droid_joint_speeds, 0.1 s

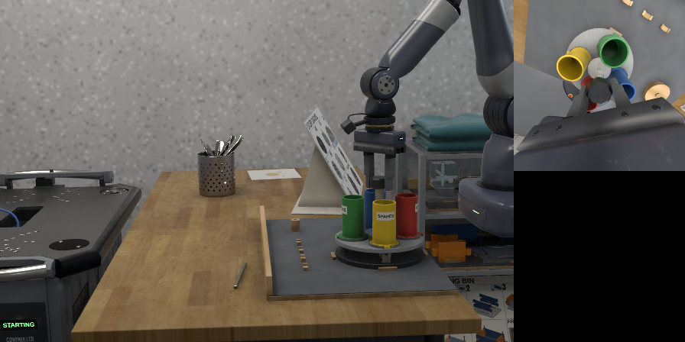R joints -10 25 112 0 44 -31, 390 61 182, 0 0 -100, 66 -75 0, 41. Torso joints 520. Base. Camera 752 1704 534, -5 -98 -19, -100 6 -3

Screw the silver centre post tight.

[0.00, 0.00, 0.00, 0.00, 0.00, 1.36, 0.65, 0.000, 0.000, 0.000, 0.00]
